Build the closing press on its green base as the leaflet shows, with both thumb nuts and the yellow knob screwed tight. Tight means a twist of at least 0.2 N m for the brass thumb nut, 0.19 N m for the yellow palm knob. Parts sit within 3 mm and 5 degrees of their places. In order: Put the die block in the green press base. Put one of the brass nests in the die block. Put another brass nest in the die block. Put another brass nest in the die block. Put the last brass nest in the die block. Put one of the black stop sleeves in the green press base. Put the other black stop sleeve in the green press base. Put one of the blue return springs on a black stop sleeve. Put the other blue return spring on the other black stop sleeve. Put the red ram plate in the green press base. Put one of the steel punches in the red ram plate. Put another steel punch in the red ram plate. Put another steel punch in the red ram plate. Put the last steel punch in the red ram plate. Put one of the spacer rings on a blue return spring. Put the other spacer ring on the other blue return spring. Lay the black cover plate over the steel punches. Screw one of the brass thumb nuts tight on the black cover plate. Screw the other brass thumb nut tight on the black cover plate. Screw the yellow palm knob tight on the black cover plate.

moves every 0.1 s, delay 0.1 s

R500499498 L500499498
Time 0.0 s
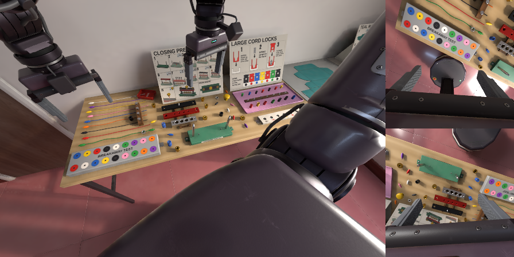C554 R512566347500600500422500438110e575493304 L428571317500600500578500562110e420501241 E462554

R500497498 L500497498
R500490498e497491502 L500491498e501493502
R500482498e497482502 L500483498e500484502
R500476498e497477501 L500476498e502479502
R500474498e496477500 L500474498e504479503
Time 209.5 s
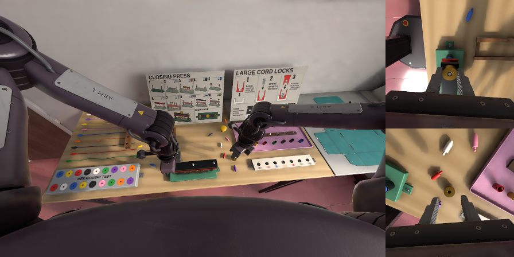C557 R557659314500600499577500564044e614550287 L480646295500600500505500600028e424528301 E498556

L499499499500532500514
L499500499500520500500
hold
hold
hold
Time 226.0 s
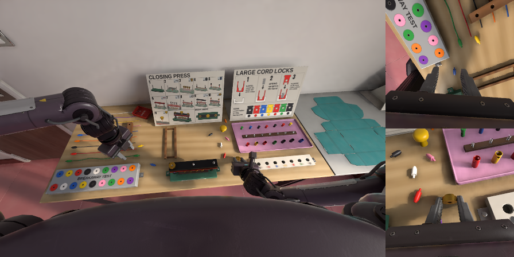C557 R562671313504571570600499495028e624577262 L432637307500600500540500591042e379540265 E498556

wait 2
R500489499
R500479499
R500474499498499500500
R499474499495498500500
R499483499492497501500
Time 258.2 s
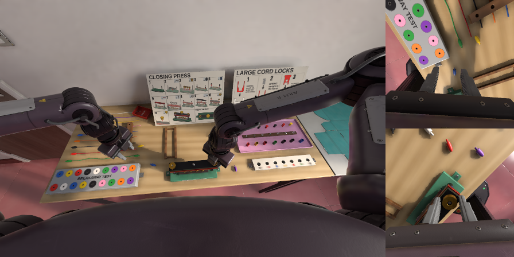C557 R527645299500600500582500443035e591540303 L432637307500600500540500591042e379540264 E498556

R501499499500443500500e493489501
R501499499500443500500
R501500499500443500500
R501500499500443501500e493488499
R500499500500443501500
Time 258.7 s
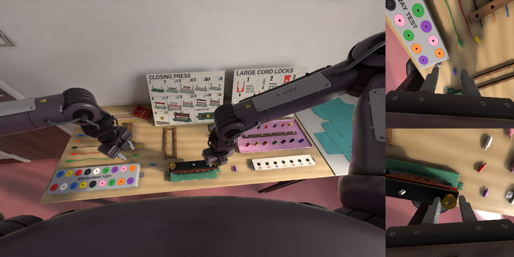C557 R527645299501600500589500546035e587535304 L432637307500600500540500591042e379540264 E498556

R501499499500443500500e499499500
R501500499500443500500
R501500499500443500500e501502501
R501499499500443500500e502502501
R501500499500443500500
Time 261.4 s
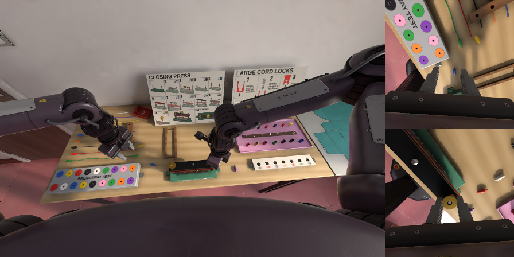C557 R526646299500600500557500582027e591541304 L432637307501600500540500591042e379540264 E498556

R501500500500557500500
R501500500500557500500e503508499
R501500500500558500500
R502500500500557500500
R502500500500557500500
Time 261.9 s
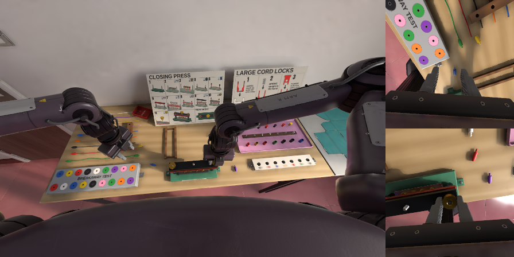C557 R526645299500600500599500488027e594546303 L432637307500600500540500591042e379540265 E498556

R502500500500557500500e502508499
R502500500500557500500e499500500
R502500500500557500500e497495501
R502500500500557499500
R502500500500558499500e500505500 Le501501502
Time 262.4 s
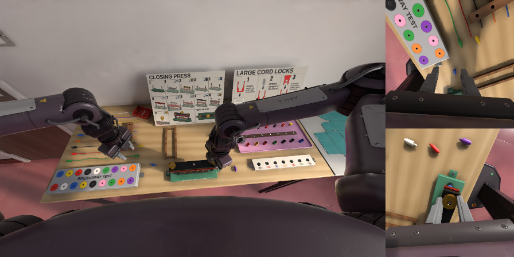C557 R526646299500600500536500407027e595548303 L432637307501600500540500591042e379540265 E498556

R502500500500557500500e498497501 Le501502502
R502500500500557500500
R502500499500557500500e500504500
R502500499500557500500
R502500499500553500515
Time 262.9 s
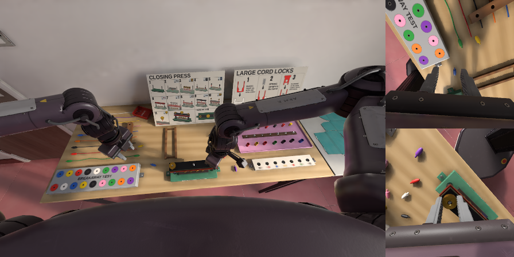C557 R526646299500600500434500425027e595550302 L432638307500600500540500591042e379541264 E498556

R502500499500533500509
R502500499500512500500
hold
hold
hold
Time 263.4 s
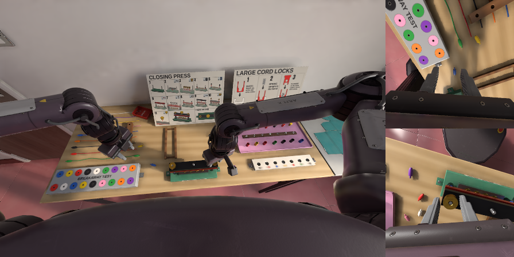C557 R527646299500600500410500457036e596552302 L432637307500600500540500591042e379541264 E498556

R500499499500496500500
R500499499500476500500e497493503
R500500499500454500500
R501500499500444500500
R501499499500443500500e498491501
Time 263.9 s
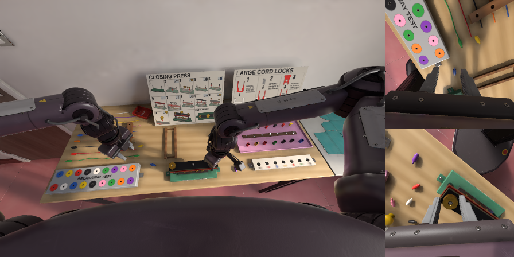C557 R526646299500600500430500428036e595550302 L432637307500600500540500591042e379541264 E498556

R501499499500444500500 Le502496503
R501499499500443500500
R500499499500443500500
R501500498500443500500e497492501
R501500499500444501500
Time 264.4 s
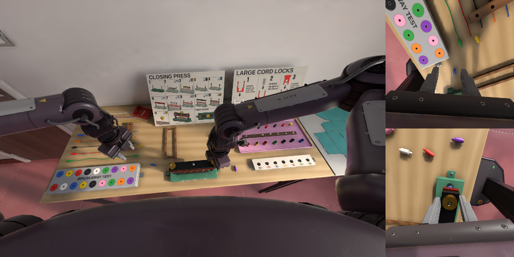C557 R526646299500600500541500409036e593545303 L432637307500600500540500591042e379540264 E498556

R501499499500444500500e496490501
R501499499500443500500
R500500499500443500500e492487502
R500500499500443501500
R501499499500443500500
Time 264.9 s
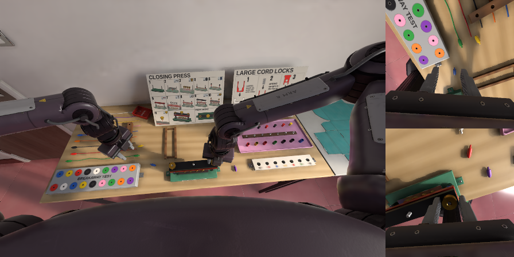C557 R526646299500600500600500493036e590539304 L432637307500600500540500591042e379540264 E498556

R502499499500443500500e495489500
R501499499500443501500
R501500499500444500500e492489501
R500500499500444500500
R501500499500443500500e499499500
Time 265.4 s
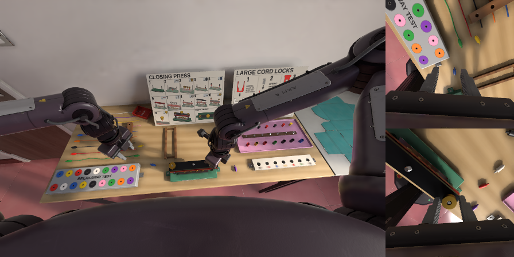C557 R527646299501600500554500584036e586533304 L432637307500600500540500591042e379540264 E498556

R501499499500443501500
R501499499500443501500e502502499
R501499499500443500500
R501500499500443500500e497498501
R501500499500443500500e502504501
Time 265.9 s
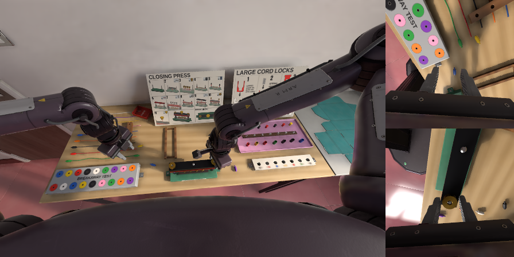C557 R526645299500600500451500587036e586531304 L432637307500600500540500591042e379540264 E498556

R501500499500444500500
R501500499500448500464
R501499499500467500500
R501499499500488500500
hold
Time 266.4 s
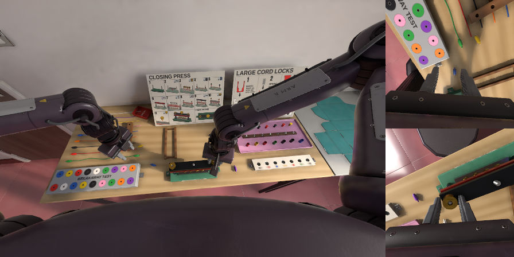C557 R526646299500600500402500522028e585531304 L432637307500600500540500591042e379540264 E498556

hold
hold
R502499499500504500500
R502499499500523500500
R502499499500543500500
R502499499500552500500
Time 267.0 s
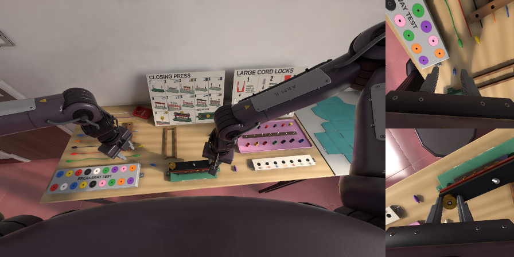C557 R527646299500600500407500536027e586531304 L433637307501600500540500591042e379540264 E498556

R502499499500553500500
R501499499500553500500
R501499499500553500500e503509500
R501499499500554500500
R501499499500553500500
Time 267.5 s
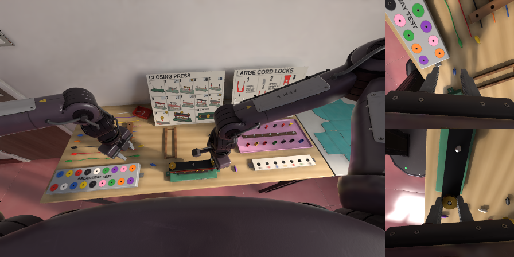C557 R526646299500600500479500598027e589538304 L432637307500600500540500591042e379540264 E498556

R502499499500553500500
R502499500500549500500
R502499500500530500500
R502499500500511500500
hold
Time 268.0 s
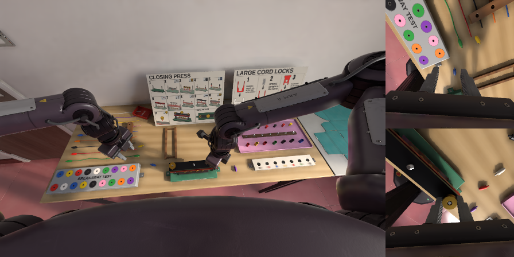C557 R527646299500600500560500580027e592543303 L432638307501600500540500591042e379540265 E498556

hold
R502499500500522500500e499500500
R501499500500545500500
R502499500500553500500
R502499500500554500500
